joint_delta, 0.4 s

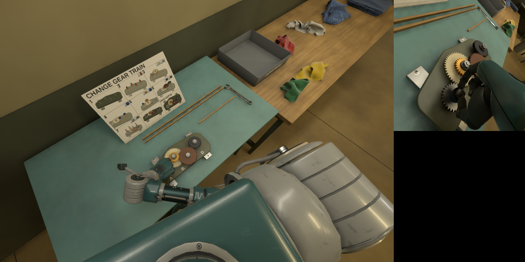R joints -2 -1 -57 99 -38 -113 107, 305 43 910, 0 1 -100, 50 -87 -1, 4, tips 9 34 107, 20 61 108, 6 45 63, -10 43 56, -22 42 51. Torso joints 914. Base. Camera 110 -27 1614, 40 -19 -90, -43 -90 0

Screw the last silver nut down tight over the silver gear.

R502501499499503503495496t515529477i505472477m500500500r500500501l500500500 B500500500
